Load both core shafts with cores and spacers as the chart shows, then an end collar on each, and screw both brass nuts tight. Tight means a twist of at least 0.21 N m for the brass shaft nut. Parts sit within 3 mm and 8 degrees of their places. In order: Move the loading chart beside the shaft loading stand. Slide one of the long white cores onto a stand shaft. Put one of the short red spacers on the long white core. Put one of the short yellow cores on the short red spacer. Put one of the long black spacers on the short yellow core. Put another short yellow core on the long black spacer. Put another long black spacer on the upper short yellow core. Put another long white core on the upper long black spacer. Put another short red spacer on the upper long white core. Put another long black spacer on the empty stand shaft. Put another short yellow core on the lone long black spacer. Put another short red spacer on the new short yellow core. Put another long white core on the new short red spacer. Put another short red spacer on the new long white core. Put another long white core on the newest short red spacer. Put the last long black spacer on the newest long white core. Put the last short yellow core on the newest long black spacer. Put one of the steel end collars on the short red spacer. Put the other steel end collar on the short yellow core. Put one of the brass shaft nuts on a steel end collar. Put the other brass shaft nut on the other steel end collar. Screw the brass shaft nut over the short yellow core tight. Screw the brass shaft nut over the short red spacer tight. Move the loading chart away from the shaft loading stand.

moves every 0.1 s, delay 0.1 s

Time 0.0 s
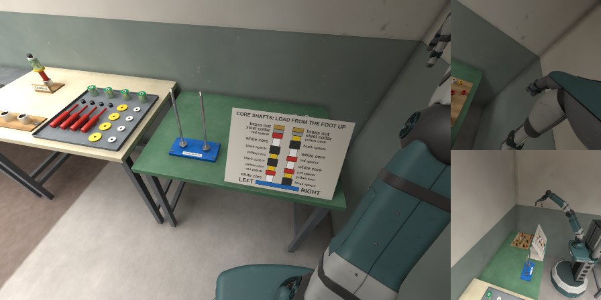C548 R635556386500600500559500580096t515488623i521606624m504606625e574547298 E503548

hold
R500498500
R500495500e500495500
R500490500e499488499
R500484500e499482499
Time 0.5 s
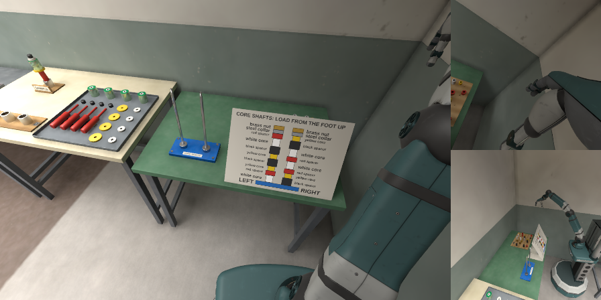C548 R635556386500600500559500580096t515488623i521606624m504606625e574547298 E503548

R500479500e500480500
R500475500e502480502
R500473500e503482504
R500476500e502481503
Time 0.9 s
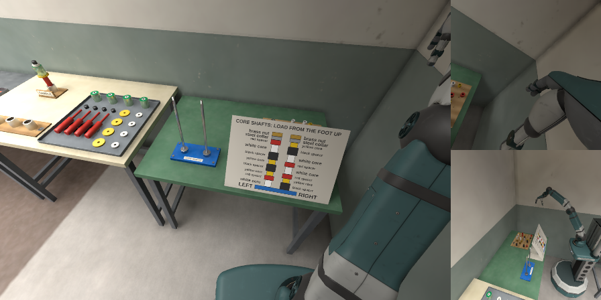C548 R635554386500600500559500580096t515488623i521606624m504606625e575548299 E503548

R500479500e501479501
R500479500e500479500
R500478500e500480501
R500479500e500479500
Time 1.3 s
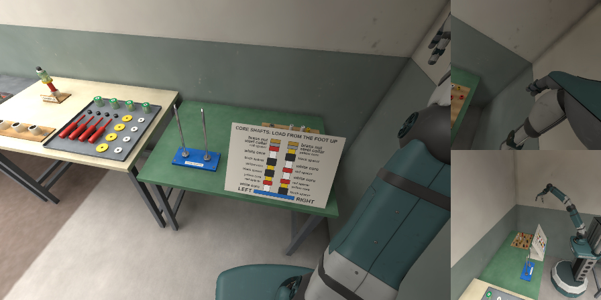C548 R635554386500600500559500580096t515488623i521606624m504606625e575548300 E503548

R500479500e500479500
R500479500e500478500
R500479500e500478500
R500480500e499478499
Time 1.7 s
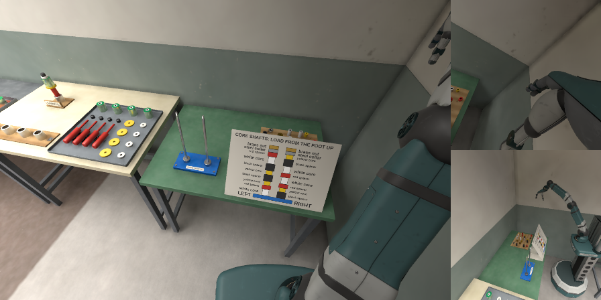C548 R635554386500600500559500580096t515488623i521606624m504606625e575548300 E503548

R500479500e500479500
R500478500e500479500
R500479500e500478500
R500478500e500479500
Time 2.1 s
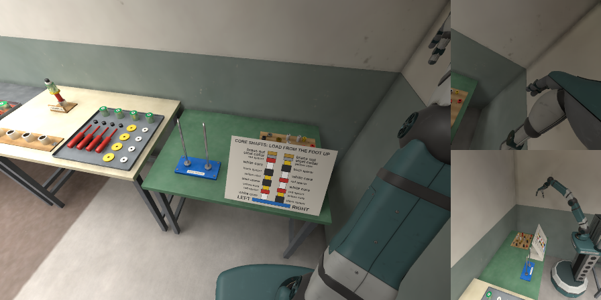C548 R635554386500600500559500580096t515488623i521606624m504606625e575548300 E503548

R500479500e500478500
R500479500e500478500
R500479500e500478500
R500479500e500478500
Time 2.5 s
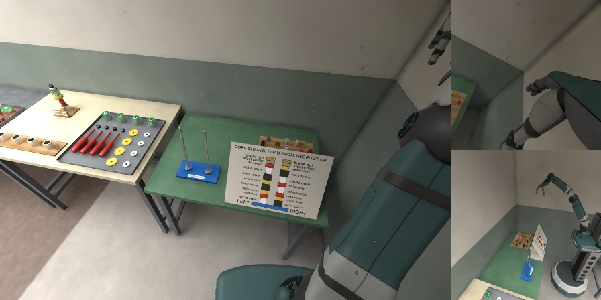C548 R635554386500600500559500580096t515488623i521606624m504606625e575548300 E503548

R500481500e498476498
R500486500e496475495
R500491500e497483496
Re499494499
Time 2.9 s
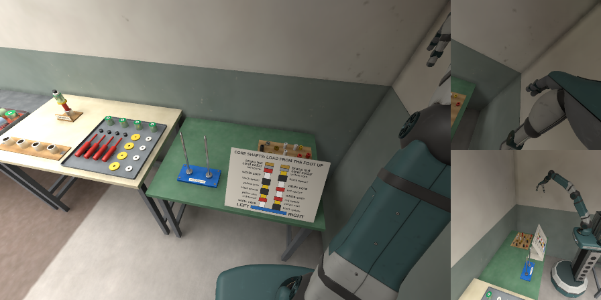C548 R635556386500600500559500580096t515488623i521606624m504606625e574547298 E503548

hold
hold
hold
hold
E496500
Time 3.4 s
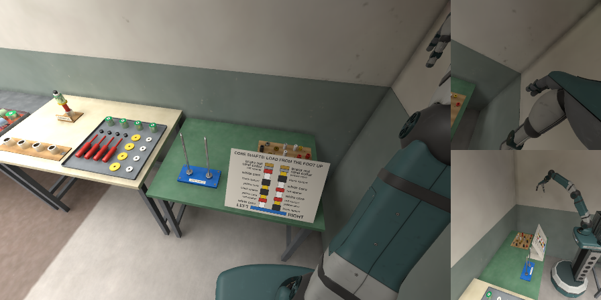C548 R635556386500600500559500580096t515488623i521606624m504606625e574547298 E503548

R500500500 E476502
E445505
E411509
E389511
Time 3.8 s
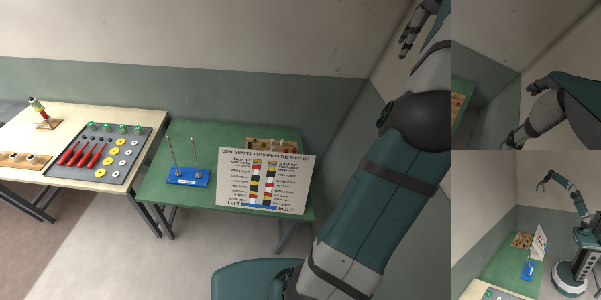C549 R605556408500600500544500590096t515488623i521606624m504606625e561547310 E492549

E384511
E400510
E432507
hold
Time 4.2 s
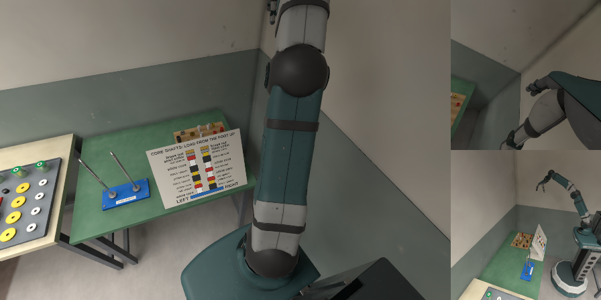C551 R520555436500600500502500600096t515488623i521606624m504606625e522546329 E467551

hold
hold
hold
hold
hold
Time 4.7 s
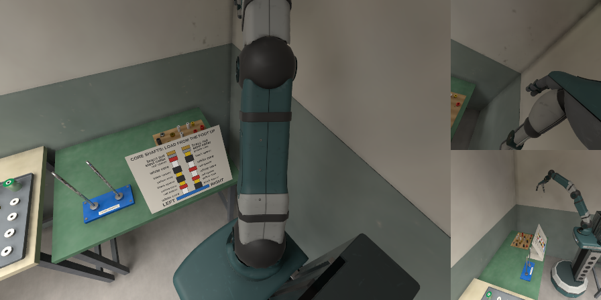C552 R510555437500600500497500600096t515488623i521606624m504606625e517546330 E464552

hold
B502500504
B506500512
B512500523
R498501501 B517501534
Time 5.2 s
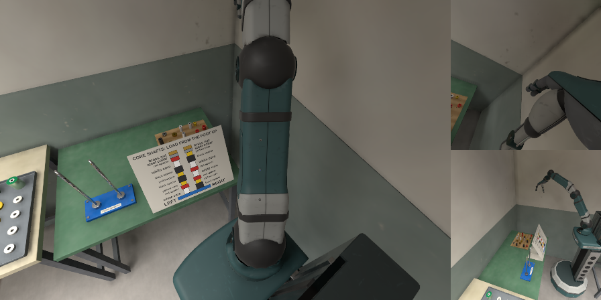C552 R509555437500600500497500600096t515488623i521606624m504606625e516546330 E464552

R498500501 B522501544
R498500500 B526501552
B530502559
R499500500 B534502567
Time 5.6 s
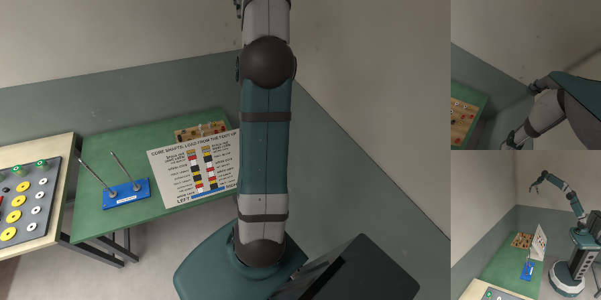C552 R509555437500600500497500600096t515488623i521606624m504606625e516546330 E464552

B537502572
R499500500 B540503577
B541503581
B542503581
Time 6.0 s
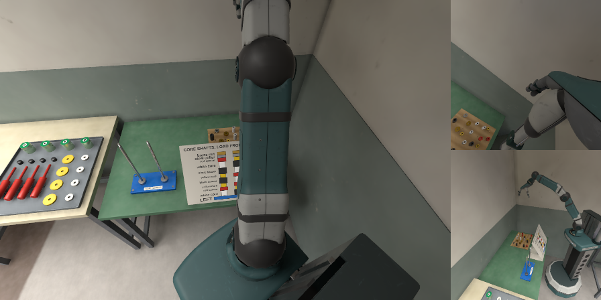C552 R509555436500600500497500600096t515488623i521606624m504606625e516546330 E464552

B542503582
B541503581
B540503579
B538503574
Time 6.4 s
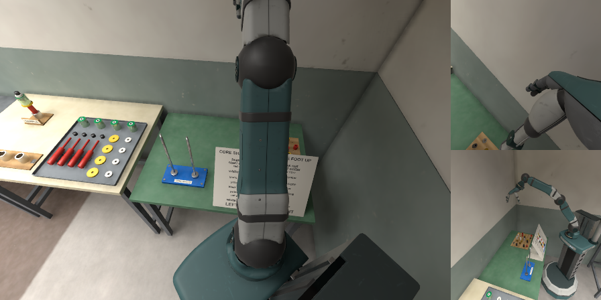C552 R509555436500600500497500600096t515488623i521606624m504606625e516546330 E464552

B536503570
B532502563
B528502555
R501499499 B524502546
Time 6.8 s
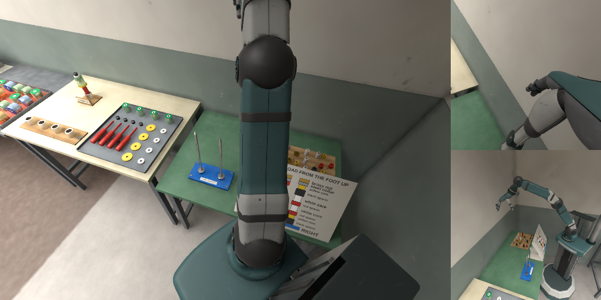C552 R509555436500600500497500600096t515488623i521606624m504606625e517546330 E464552

B520501537
B514501527
R501500499 B509501518
hold
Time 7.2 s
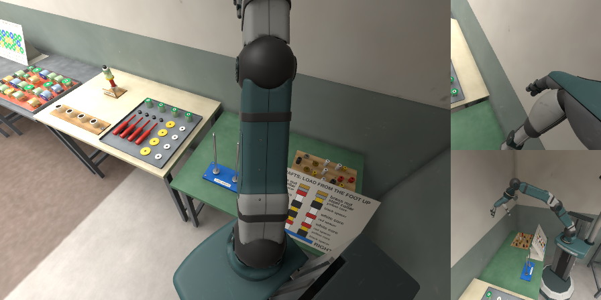C552 R509555436500600500497500600096t515488623i521606624m504606625e517546330 E464552

R502499499
hold
hold
hold
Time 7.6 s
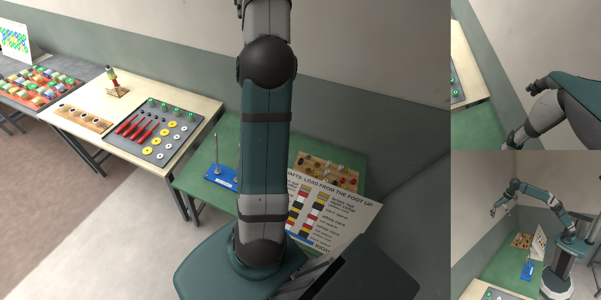C552 R510555436500600500497500600096t515488623i521606624m504606625e516546330 E464552

R506507494500501500500t500505501i500495501m500494500 B500500500
R514516486499502500500t500511501i500488501m500488500
R521524477498503499500t500513501i500486501m500488500
R526529473497503499500t500513500i500489500m500488500
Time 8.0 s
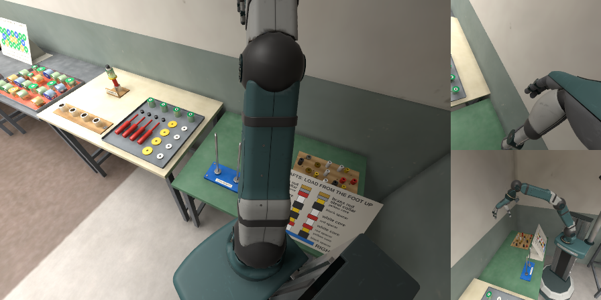C552 R515561431501600498500502600082t515498624i521594626m504596625e518540320 E464552

R529532472495503498500t500503500i500499500m500499500
R531534471494503498500t500514500i500491500m500494500
R531534471493503499500t500505500i500498500m500499500
R531534471493504499500t501517499i500490500m500494499
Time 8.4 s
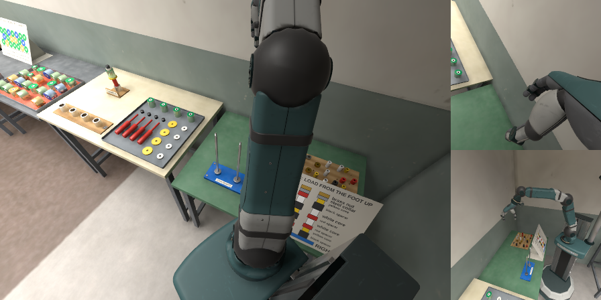C552 R527575419503600491504509599062t515510625i521586626m504589625e520534308 E464552

R532534471492504499500t500497500i500501500m500497500
R533534471492503499500
R533534471491503499500
R534533471491504500500
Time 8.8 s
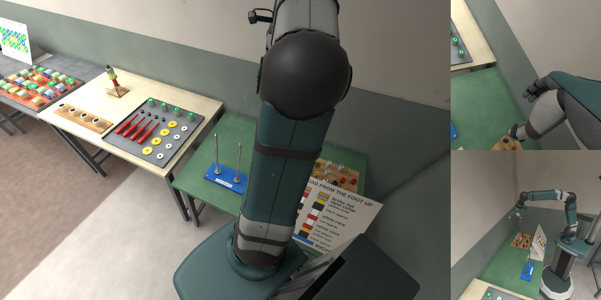C552 R540589406503598480510520597063t515508625i521586626m504586625e522533301 E464552

R534533472492504500500
R534533471492504500500
R533533470491504501500
R533533469491505501500
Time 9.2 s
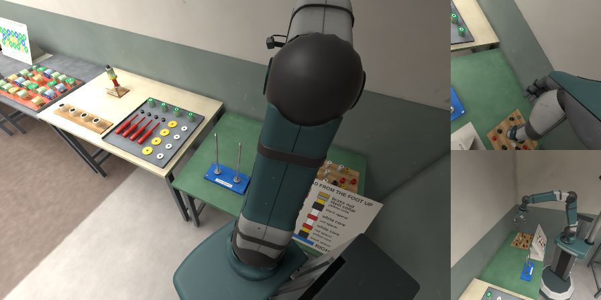C552 R553603394501595468516532594064t515508625i521586626m504586625e524532300 E464552

R534534470492505502500
R534534470492505502500
R533534470492505502500
R533534470492506503500
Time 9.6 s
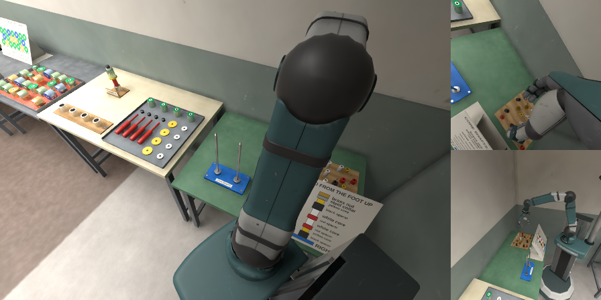C552 R566618381495590457522543588064t515508625i521586626m504586625e528533301 E464552

R532534470493506503500
R532535471494506503500
R531535470494506503500
R529536469494506504500
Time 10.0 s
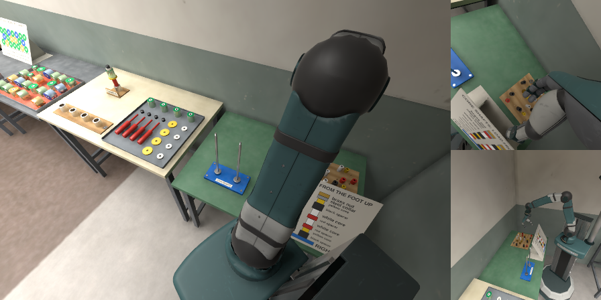C552 R579632369487585449527553581064t515508625i521586626m504586625e535535305 E464552

R527538469495506503500
R525539469496507503500
R519541470497506503500
R513543471498506502500
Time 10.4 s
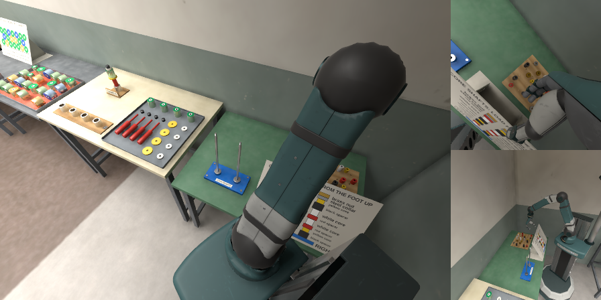C552 R589649356477581445532559574064t515508625i521586626m504586625e545539309 E464552

R502543474499504501500
R494541477500503500500
R491533482500502500500
R493523488
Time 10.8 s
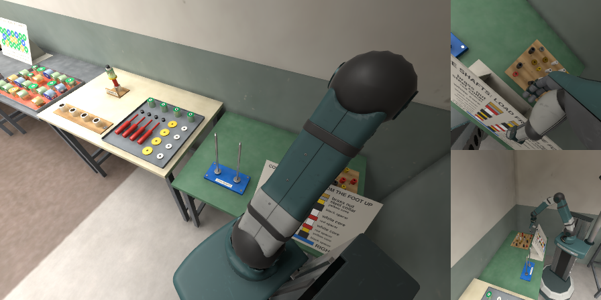C552 R588666346473580446535561571064t515508625i521587626m504586625e550542311 E464552

R497512494
R499504498
hold
hold
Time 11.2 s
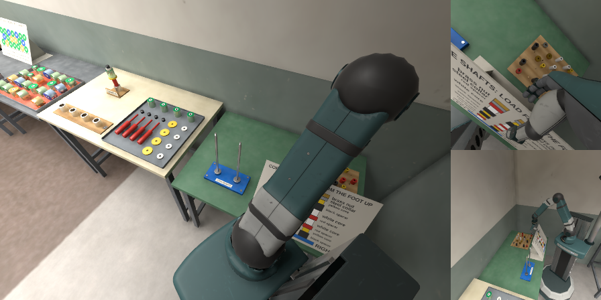C552 R587669344473580446535561572064t515508625i521587626m504586625e551543311 E464552

Rt500504500i500496500m500495500
hold
R500500500m500495500
Rt500504500i500496500m500495500
Rt500504500i500496500m500495500
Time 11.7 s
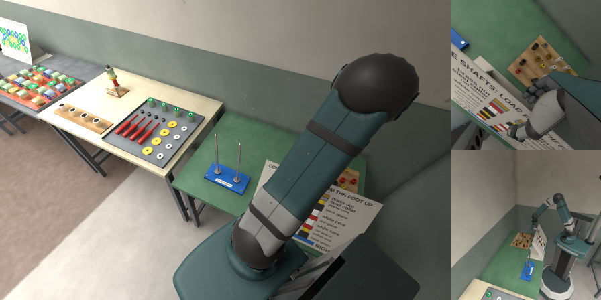C552 R587669344474580446535560572056t515511625i521583626m504581625e551543311 E464552

Ri500496500m500495500
Rt500504500i500495500m500495500
Rt500504500i500495500m500495500
Rt500504500i500494500m500495500
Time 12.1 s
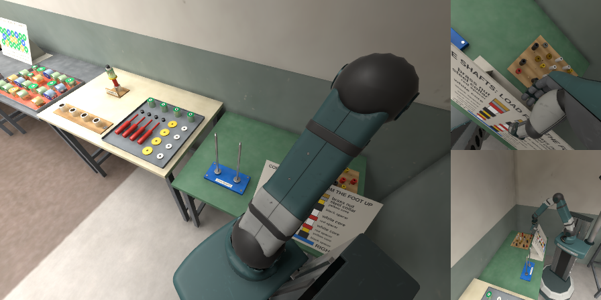C552 R587669344473580446535560572045t515516625i521577626m504575625e551543311 E464552

Rt500505500i500494500m500495500
Rt500505500i500494500m500495500
Rt500505500i500494500m500495500
Rt500505500i500493500m500495500
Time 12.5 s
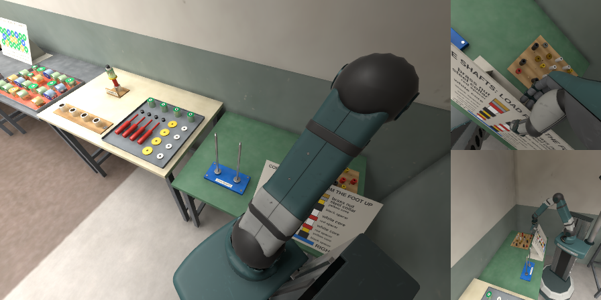C552 R587669344473580446535560572033t515521625i521570626m504568625e551543311 E464552

Rt500505500i500493500m500495500
Rt500506500i500493500m500495500
Rt500506500i500493500m500495500
Rt500506500i500493500m500495500
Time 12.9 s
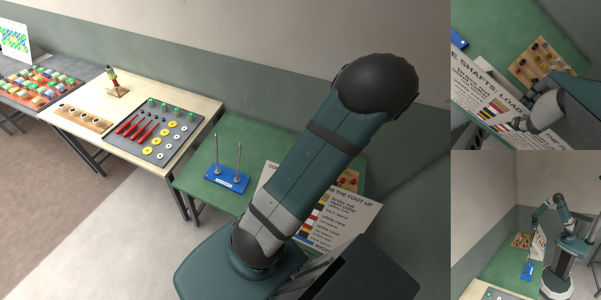C552 R587669344473580446535560572020t516527625i521561626m504562625e551543311 E464552

Rt499506500i500493500m500495500
Rt499506500i500493500m500495500
Rt500506500i500494499m500495500
Rt500506500m500494500
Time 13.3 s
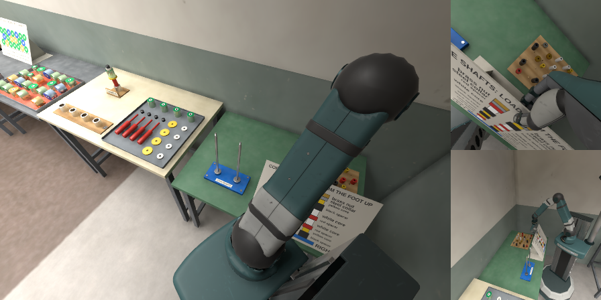C552 R587669344473580446535560572005t515534625i521553626m504556626e551543311 E464552

Rt500506499
Rt501508498i499493498m500498499
Rt502520492i498485494m500496496
Rt504530485i498478489m500492494
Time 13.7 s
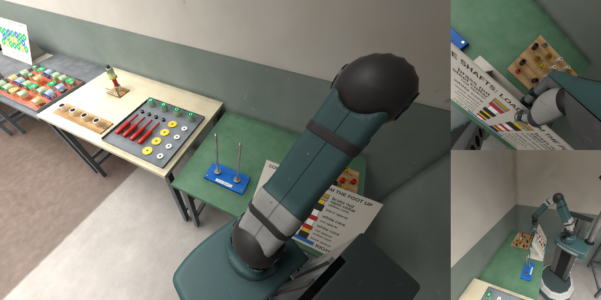C552 R587669344473580446535560572000t515537625i521551626m504552626e551543311 E464552

Rt504532483i499476487m501491494
R500499499t505532484i500475488m501491496
R497497495500501500500
R495494491
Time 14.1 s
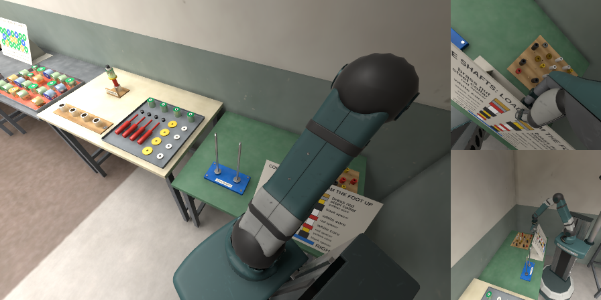C552 R587669344473580446535560572000t515539624i521550626m505551624e551542310 E464552

R494489490500500500500i497477488
R495485491
R498480495
R500476499
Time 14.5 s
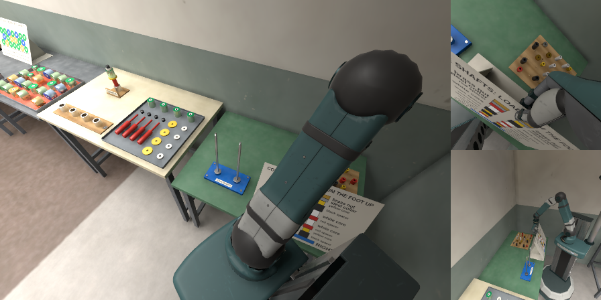C552 R585664340474580446536560572000t515538624i522549625m505551625e546539306 E464552

R500469501
R501464503
R503463512
R507467523
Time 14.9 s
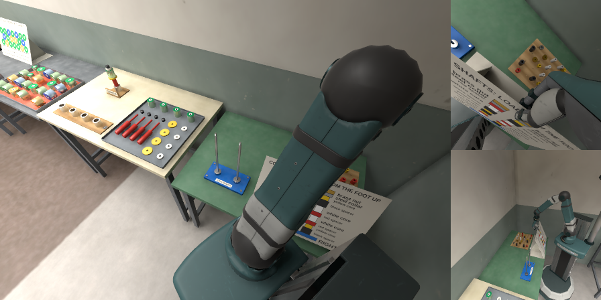C552 R585651341474580446536560572000t515538624i522549625m505551625e540535301 E464552

R510479534
R513491541
R513498544
R513499546
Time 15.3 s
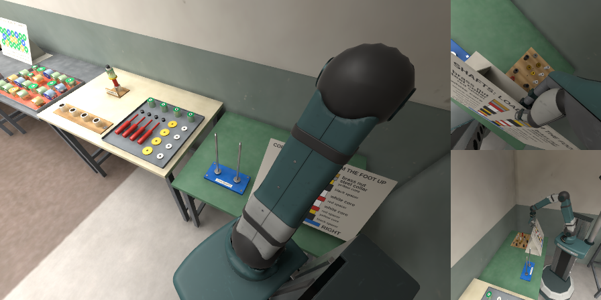C552 R590643356473580446536560572000t515538624i522549625m505551625e544539309 E464552

R512499546
R510500546
R505501546
R500501546
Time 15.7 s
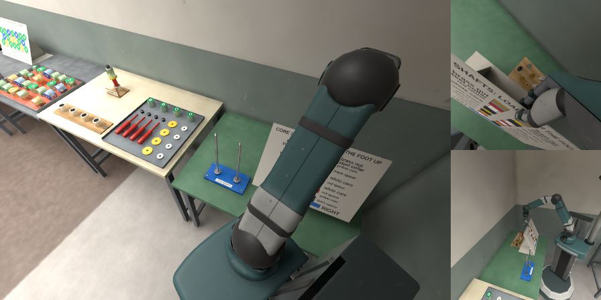C552 R594643375473580446535561571000t515538624i522549625m505551625e550547321 E464552

R493501545
R487501544
R480501542
R473500538
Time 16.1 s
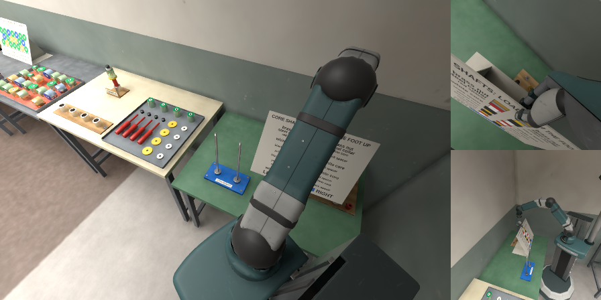C552 R590644394473580446535561571000t515538624i522549625m505551625e551555332 E464552

R468500534
R465500529
R462501526
R460500524t505533483
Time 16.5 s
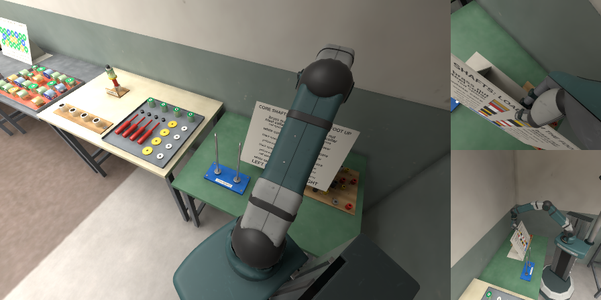C552 R576644408473580446535560571000t515538624i522549625m505551625e545559338 E464552

R459500523
R459500523
R459501523
R459501523
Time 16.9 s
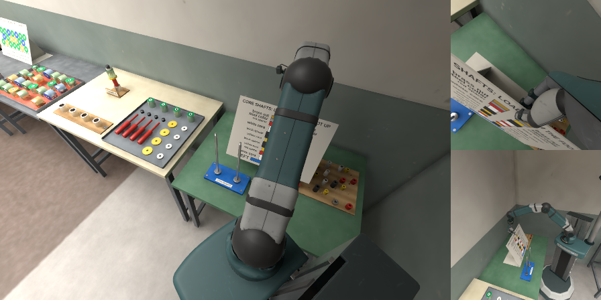C552 R559645418473580446535560571000t515538624i522549625m505551625e538561344 E464552

R459501523
R459500523
R460502523
R461505523
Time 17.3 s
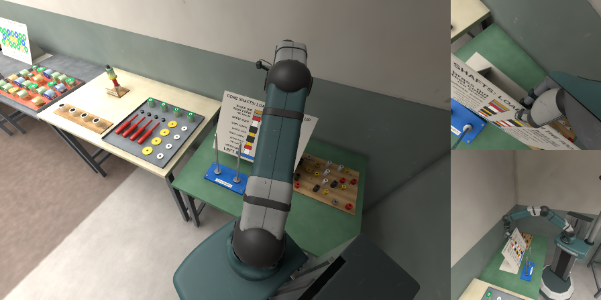C552 R542645428473580446535560572000t515538624i522549625m505551625e531566349 E464552

R464514521
R469523518
R478530512
R487532507
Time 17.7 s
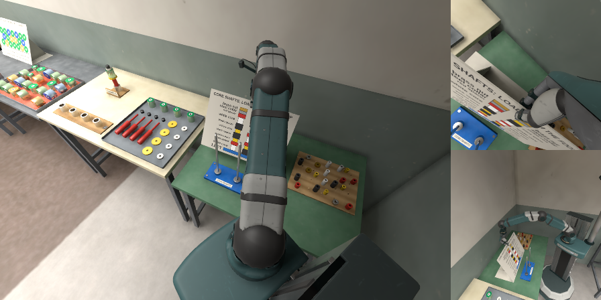C552 R527653436473580446535560571000t515538624i522549625m505551625e525575356 E464552

R494529503
R499524501
R502518504
R504514507
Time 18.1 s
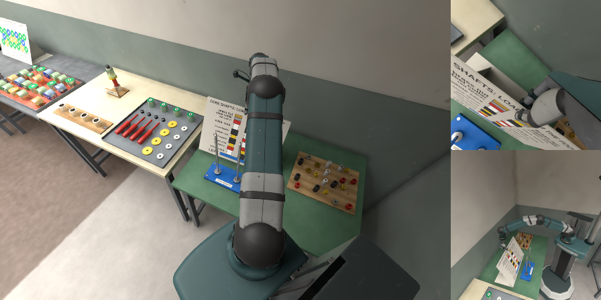C552 R525665437473580446535560571000t515538624i522549625m505551625e525581359 E464552

R506510510
R506507510
R503503506
R501501502m500493496
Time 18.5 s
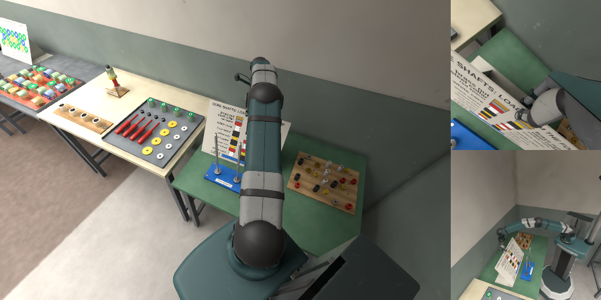C552 R527669441473580446536560571000t516538624i522550625m505551624e526588361 E464552

hold
hold
R500500500t502518493i498488495m500496498
Rt500499500i500499500m500499500
Rt500498500i500502500m500502500
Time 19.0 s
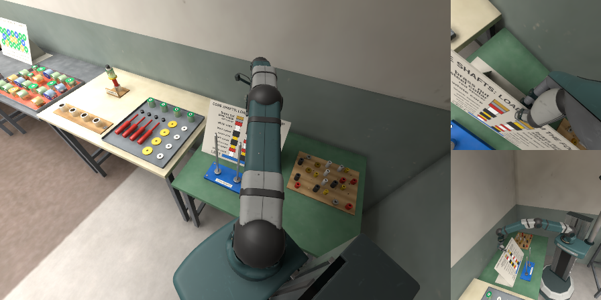C552 R527669442473580446536560571000t515537625i522550626m505551625e526589361 E464552

Rt500496500i500505501m500504500
Rt500492499i501516501m500510500
Rt500478499i501529499m500522501
Rt500471500i499538497m500526501
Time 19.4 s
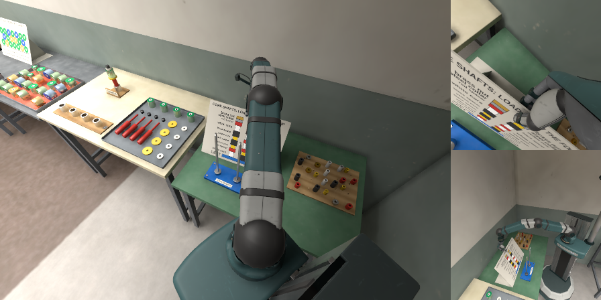C552 R527669442473580446536560571021t515527624i522564627m505563625e526589362 E464552

Rt500480500i499524498
Ri499510500m500514500
hold
hold
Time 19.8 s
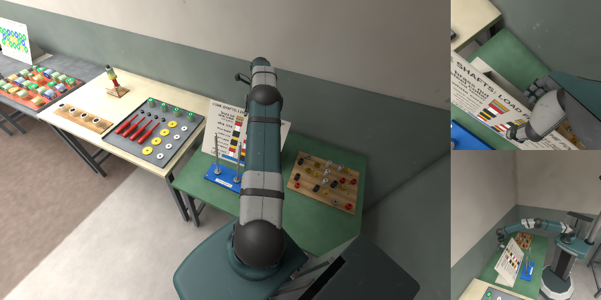C552 R527669442473580446536560571064t515507624i521587625m504585626e526589362 E464552

Ri500499500
R500497501501500500500
R502492503504501500500
R503488504506501499500
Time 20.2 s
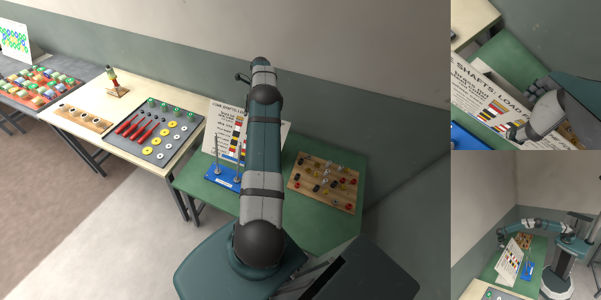C552 R527668442473581448536559573064t515507624i521586625m504586625e526587361 E464552

R504486505507501499500
R504485506507501499500
R504483506508501499500
R505481502509499499500
